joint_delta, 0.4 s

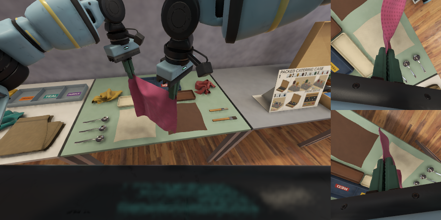R joints 139 15 -113 102 127 -72 -158, 379 -25 1191, 3 4 -100, -78 62 0, 2. L joints 112 26 -89 75 107 -99 -78, 511 145 1185, -8 -9 -99, -78 63 0, 2. Torso joints 514. Base. Head 0 49. Camera 94 1 1437, 66 0 -75, 0 -100 0

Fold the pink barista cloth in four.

R500501499500500500499498 L500498500499500501501502 B533551360
